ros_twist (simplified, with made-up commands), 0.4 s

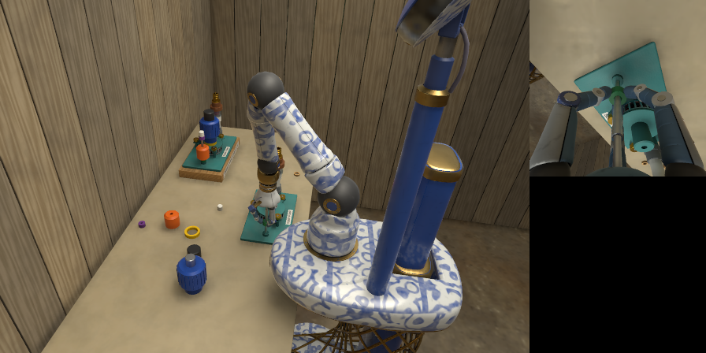R 278 -216 83, 0 0 -100, 55 -84 0, 20, tips 0 -19 145, 16 9 146, -15 8 146. Base. Camera 149 865 1042, 11 -81 -57, -99 -15 3

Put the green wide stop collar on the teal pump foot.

twist: {linear: {x: 0.001, y: 0.001, z: 0.002}, angular: {x: 0.00, y: 0.00, z: 0.00}}
gripper: {position: 0.022}
thumb: {thumb_x: 0.000, thumb_y: -0.026, thumb_z: 0.011}
index: {index_x: 0.034, index_y: 0.021, index_z: 0.016}
middle: {middle_x: -0.032, middle_y: 0.017, middle_z: 0.015}
cmd_vel: {linear: {x: 0.000, y: 0.000}, angular: {z: 0.000}}
